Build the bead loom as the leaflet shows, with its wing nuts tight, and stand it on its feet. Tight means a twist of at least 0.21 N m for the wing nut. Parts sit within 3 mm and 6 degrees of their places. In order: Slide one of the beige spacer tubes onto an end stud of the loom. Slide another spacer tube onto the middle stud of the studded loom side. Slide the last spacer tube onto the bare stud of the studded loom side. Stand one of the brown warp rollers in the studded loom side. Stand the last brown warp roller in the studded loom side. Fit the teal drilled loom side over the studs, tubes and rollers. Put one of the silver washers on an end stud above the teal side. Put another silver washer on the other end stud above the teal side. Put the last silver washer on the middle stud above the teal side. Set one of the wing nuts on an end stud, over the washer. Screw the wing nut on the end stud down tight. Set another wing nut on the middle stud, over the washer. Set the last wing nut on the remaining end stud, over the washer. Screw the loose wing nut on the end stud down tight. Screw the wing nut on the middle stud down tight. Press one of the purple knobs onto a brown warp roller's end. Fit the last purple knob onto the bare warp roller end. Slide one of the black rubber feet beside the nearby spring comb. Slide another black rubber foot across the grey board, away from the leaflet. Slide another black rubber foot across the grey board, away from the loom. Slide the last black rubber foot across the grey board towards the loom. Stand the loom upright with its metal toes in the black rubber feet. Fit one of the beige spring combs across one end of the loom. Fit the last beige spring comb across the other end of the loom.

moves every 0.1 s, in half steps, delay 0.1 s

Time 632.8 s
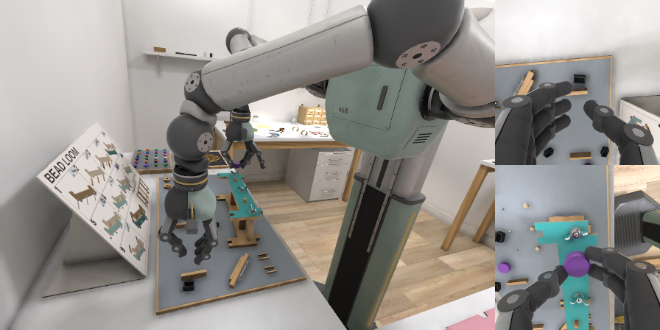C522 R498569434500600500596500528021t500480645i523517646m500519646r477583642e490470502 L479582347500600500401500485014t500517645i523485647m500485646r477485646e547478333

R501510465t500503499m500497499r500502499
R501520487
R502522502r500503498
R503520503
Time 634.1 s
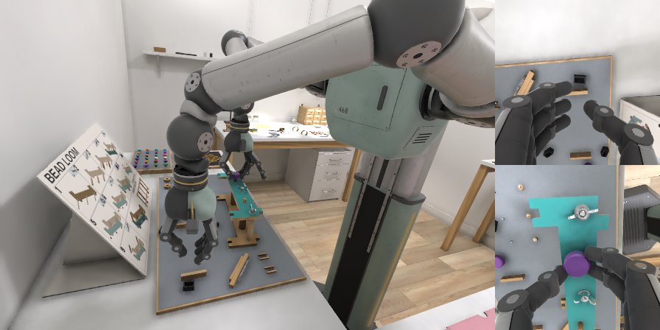C522 R497576430500600499596500528021t500480645i523517646m500519646r477587640e488474496 L479582347500600500401500485014t500517645i523485647m500485646r477485646e547478333

R504506501
Ri500499500r500502499
hold
Rr500502499
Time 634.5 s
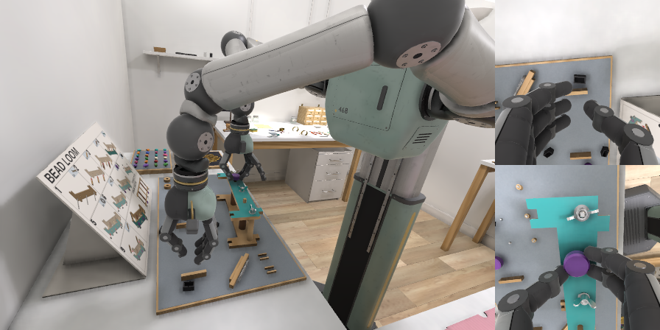C522 R497577430500600499596500528019t500481644i523517646m500517646r477589639e488475496 L479582347500600500401500485014t500517645i523485647m500485646r477485646e547478333

hold
Rr500501499
R502502500
R502504500
R502506500
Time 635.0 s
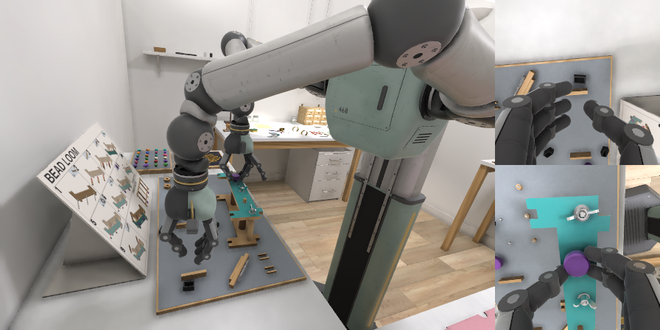C522 R497577430500600499596500528019t500481644i523517646m500517646r477590639e488475496 L479582347500600500401499485014t500517645i523485647m500485646r477485646e547478333

R502504502
R502504502
R502504500
Rr500501500
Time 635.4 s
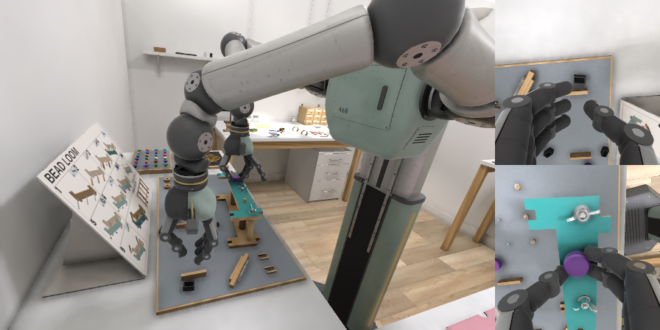C522 R497578430500600499596500528018t500481644i523517646m500517646r477590638e487476496 L479582347500600500401499485014t500517645i523485647m500485646r477485646e547478333

hold
Rm500499500
Ri500498499r500499500
Rt500503499i500497499m500497500r500500499
Rt500508497i500493497m500493498r500499500
Rt500514495i500489496m500489496r500496502
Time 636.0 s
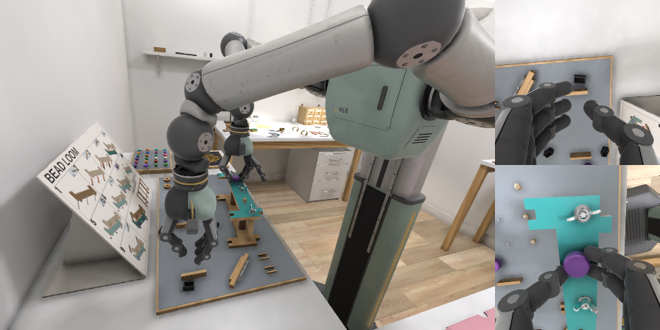C522 R497578430500600499596500528018t500482644i523516646m500517646r477590638e487476496 L479582347500600500401499485014t500517645i523485647m500485646r477485646e547478333

Rt500512496i500491497m500491497r500495503
R502500502t500508497i500493498m500493498r500494503
R502502502r500495503
R504504499r500495503
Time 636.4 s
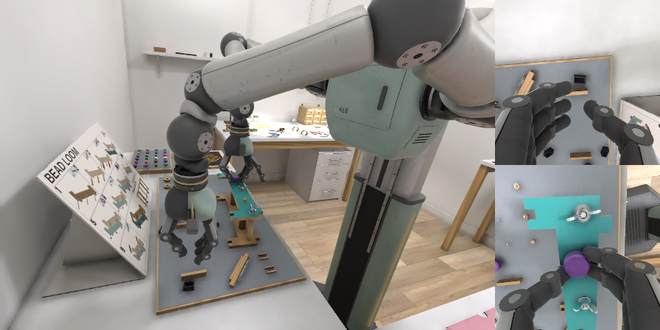C522 R497579430500600499596500528015t500483644i523516646m500516646r477585641e487476496 L479582347500600500401500485014t500517645i523485647m500485646r477485646e547478333

R502506500t500509497i500492497m500492497
R502508502t500510496i500491497m500491497r500495503
Rt500509497r500496502
Rt500506498i500494499m500495499r500496502
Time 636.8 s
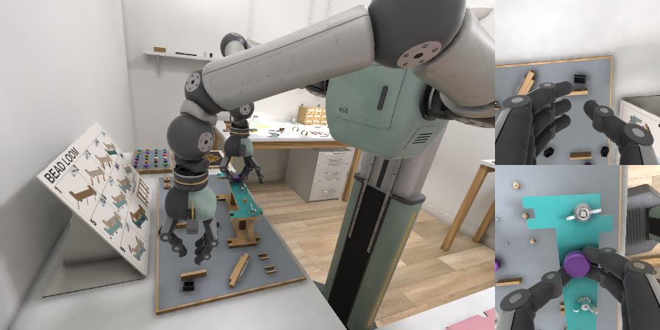C522 R498579430500600499596501529009t500486642i523514645m500513645r477580644e487476495 L479582347499600500401499485014t500517645i523485647m500485646r477485646e547478333

R501504504500502500500r500498501
hold
Rt500505499i500495499
Rm500497499
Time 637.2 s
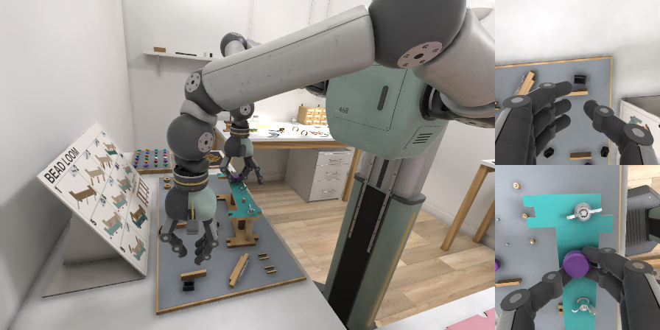C522 R497579430500600500596500529008t500486642i523514645m500512645r477578645e487476495 L479582347499600500401499485014t500517645i523485647m500485646r477485646e547478333

Rt500504499i500496499
Rt500504499m500498500
Rt500502499i500497499m500499500
Rt500502500i500497500
Rm500499500r500501499
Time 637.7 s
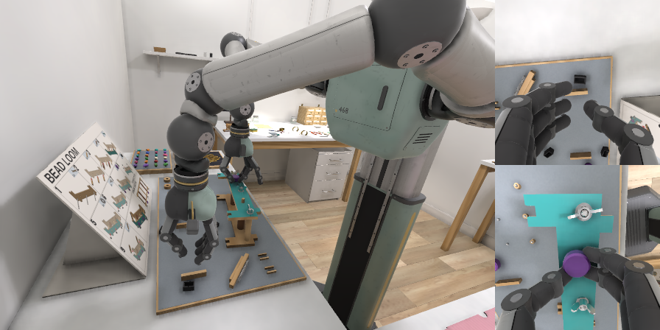C522 R497579430500600500596501529009t500486643i523515645m500513645r477578645e487476495 L479582347499600500401499485014t500517645i523485647m500485646r477485646e547478333

Rr500502499
Rt500502500
Rt500501500i500498500m500499500r500503499
Rm500500501r500505498
Rt500500501i500499500r500507496
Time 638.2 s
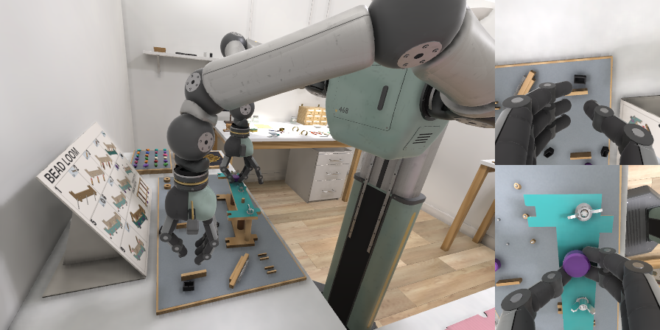C522 R497579430499600500596501529011t500485644i523515646m500513645r477580644e487476495 L479582347499600500401499485014t500517645i523485647m500485646r477485646e547478333

Rm500501500r500509495
Rt500500501i500499500m500501500r500509494
Rt500499500i500499500r500508495
Ri500500501r500507495
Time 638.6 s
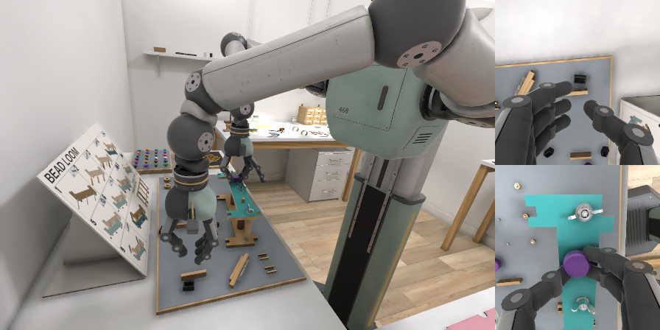C522 R497579430499600499596501529013t500484644i523515646m500515646r477590638e487476495 L479582347499600500401499485014t500517645i523485647m500485646r477485646e547478333

Rr500506496
Rt500502500i500498500m500498500r500503498
Rt500505499i500496499m500496500r500498502
Rm500496499r500493505
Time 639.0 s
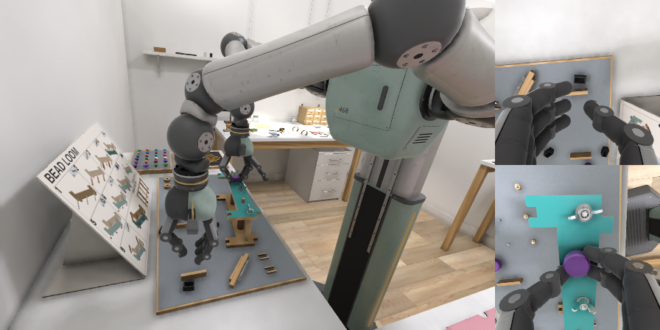C522 R497579430499600500596501528014t500483644i523515646m500515646r477596634e487476495 L479582347499600500401499485014t500517645i523485647m500485646r477485646e547478333

hold
Rt500502500i500498500m500498500r500495503
Rt500501500i500499500m500499500r500497502
Rm500500501r500499501
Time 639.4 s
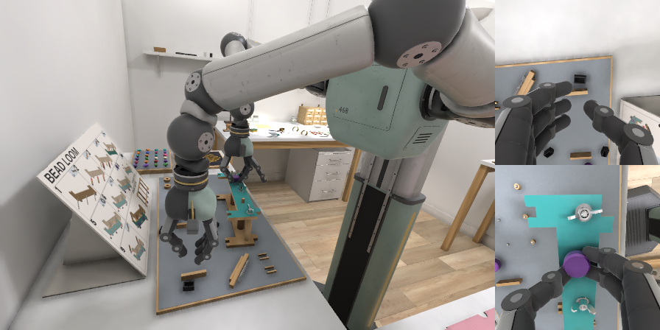C522 R497579430500600500596501529011t500485644i523514646m500514646r477590639e487476495 L479582347499600500401499485014t500517645i523485647m500485646r477485646e547478333

Rt500500501i500499500r500502499
Ri500499500m500501500r500504497
Rt500499500i500499500r500505496
Ri500499500r500506496
Ri500499500r500505496
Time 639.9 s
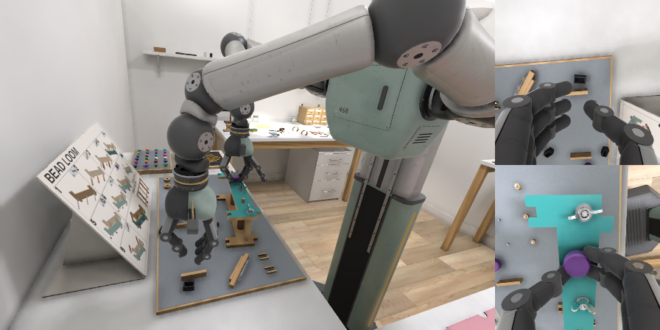C522 R497579430499600499596501529014t500484644i523515646m500515646r477592637e487476495 L479582347499600500401499485014t500517645i523485647m500485646r477485646e547478333

Rt500501500m500499500
Rt500505499i500496499m500496499r500501499
Rt500508498i500494498m500494499r500499500
Rt500508498m500494499r500499501
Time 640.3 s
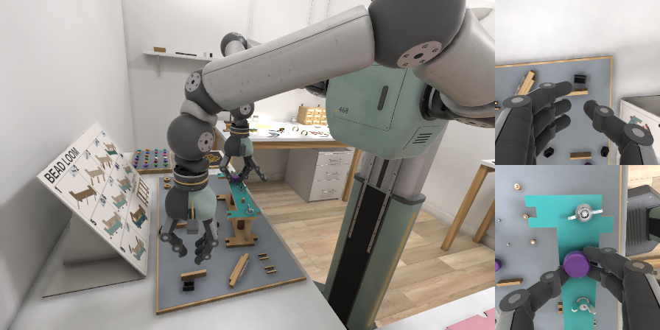C522 R497579430499600499596501528014t500484644i523515646m500515646r477594636e487476495 L479582347499600500401499485014t500517645i523485647m500485646r477485646e547478333

Rt500506498i500495499r500497502
Rt500504499i500496499m500497499r500498501
R502506502t500502500i500497500m500498500r500498501
Rt500501500i500498500m500500501r500498501
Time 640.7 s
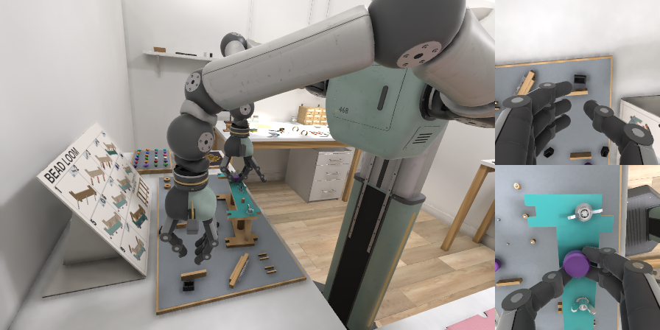C522 R497579430500600499596501529009t500486643i523514646m500513645r477590639e487476495 L479582347499600500401499485014t500517645i523485647m500485646r477485646e547478333

Ri500499500r500498501
Rt500500501m500501500r500499500
Ri500499500m500501500r500501499
R502504502t500499500i500499500r500504497e500498498
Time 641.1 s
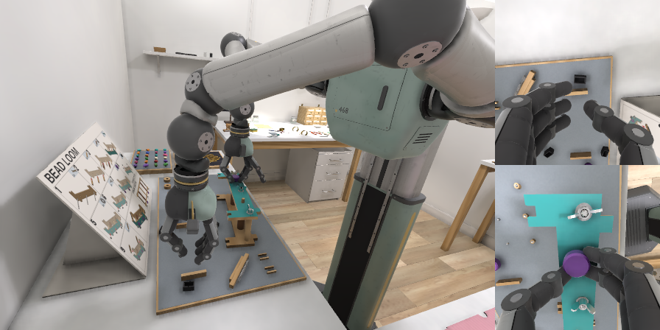C522 R497579430500600499596501529011t500485644i523515646m500514646r477588640e487476495 L479582347499600500401499485014t500517645i523485647m500485646r477485646e547478333

R502502502t500499500i500499500r500506496
R502498502r500506496
R502496502t500501500r500505496
R502494502t500504499i500496499m500497499r500501499
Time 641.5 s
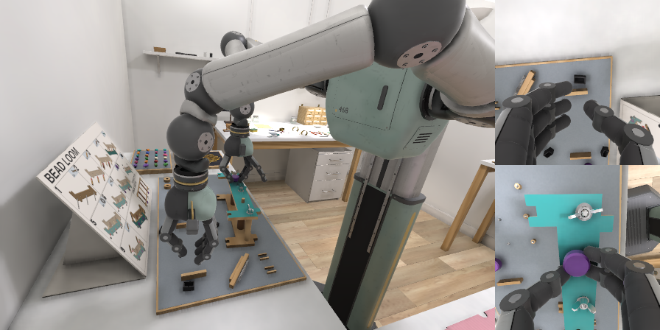C522 R497579430500600499596501528014t500483644i523516646m500515646r477594636e487475495 L479582347500600500401500485014t500517645i523485647m500485646r477485646e547478333

R502492502t500503500i500497500m500498500r500498502
hold
R502494500r500497502
Rr500498501
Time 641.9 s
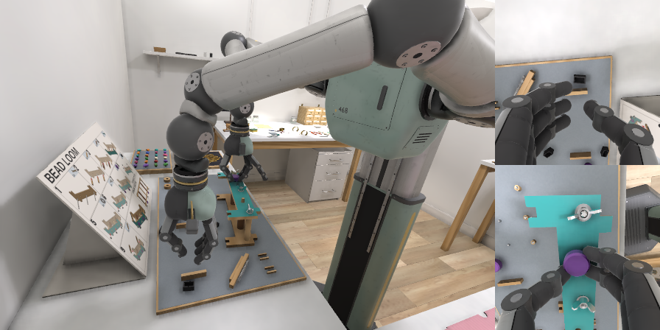C522 R497578430500600499596500528013t500484645i523515647m500515646r477593637e487475496 L479582347500600500401499485014t500517645i523485647m500485646r477485646e547478333

hold
Rt500502499i500498499r500502499
R502496500m500499500r500503498
R502494500t500501500r500504497
R502492500i500499500r500504497
